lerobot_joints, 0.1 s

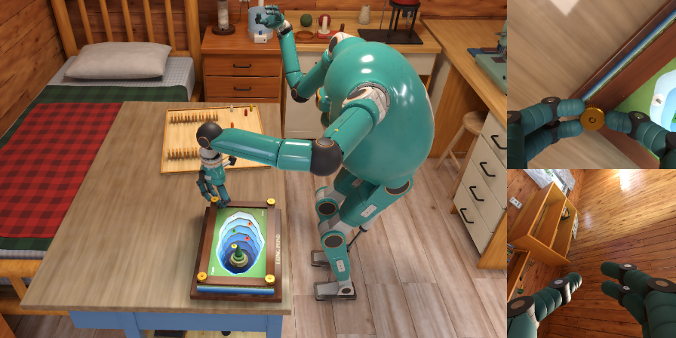R joints 45 24 67 114 -56 83 96, 381 -382 1189, 40 73 56, -88 12 47, 20, tips 0 -20 145, 12 18 147, -12 18 147. L joints 82 88 -56 89 -85 89 154, 513 434 903, 0 0 -100, -66 75 0, 19, tips 0 21 130, 12 -14 131, -12 -15 131. Torso joints 414. Base. Camera 375 1360 1765, 2 -78 -62, -100 -3 0
{"right_j1.pos": 44.7, "right_j2.pos": 23.8, "right_j3.pos": 66.6, "right_j4.pos": 114.5, "right_j5.pos": -56.2, "right_j6.pos": 83.3, "right_j7.pos": 96.3, "right_grip.pos": 16, "right_thumb_x.pos": 0.0, "right_thumb_y.pos": -19.5, "right_thumb_z.pos": 145.0, "right_index_x.pos": 11.5, "right_index_y.pos": 18.1, "right_index_z.pos": 146.6, "right_middle_x.pos": -11.5, "right_middle_y.pos": 17.9, "right_middle_z.pos": 146.6, "left_j1.pos": 81.9, "left_j2.pos": 88.0, "left_j3.pos": -56.4, "left_j4.pos": 89.5, "left_j5.pos": -84.5, "left_j6.pos": 89.2, "left_j7.pos": 153.7, "left_grip.pos": 15, "left_thumb_x.pos": 0.0, "left_thumb_y.pos": 21.2, "left_thumb_z.pos": 129.7, "left_index_x.pos": 11.5, "left_index_y.pos": -14.4, "left_index_z.pos": 130.8, "left_middle_x.pos": -11.5, "left_middle_y.pos": -15.5, "left_middle_z.pos": 130.7, "t1.pos": 413.7, "forward.pos": 0.0, "left.pos": 0.0, "turn_left.pos": 0.0}

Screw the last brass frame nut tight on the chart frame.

{"right_j1.pos": 44.7, "right_j2.pos": 23.8, "right_j3.pos": 66.6, "right_j4.pos": 114.5, "right_j5.pos": -56.2, "right_j6.pos": 83.3, "right_j7.pos": 96.3, "right_grip.pos": 16, "right_thumb_x.pos": 0.0, "right_thumb_y.pos": -19.6, "right_thumb_z.pos": 145.0, "right_index_x.pos": 11.5, "right_index_y.pos": 18.2, "right_index_z.pos": 146.5, "right_middle_x.pos": -11.5, "right_middle_y.pos": 18.4, "right_middle_z.pos": 146.5, "left_j1.pos": 81.7, "left_j2.pos": 87.9, "left_j3.pos": -56.0, "left_j4.pos": 89.3, "left_j5.pos": -84.6, "left_j6.pos": 89.3, "left_j7.pos": 144.6, "left_grip.pos": 1, "left_thumb_x.pos": 0.0, "left_thumb_y.pos": 10.2, "left_thumb_z.pos": 124.7, "left_index_x.pos": 11.5, "left_index_y.pos": -9.4, "left_index_z.pos": 127.8, "left_middle_x.pos": -11.5, "left_middle_y.pos": -8.4, "left_middle_z.pos": 127.6, "t1.pos": 413.7, "forward.pos": -0.1, "left.pos": 0.0, "turn_left.pos": 0.0}
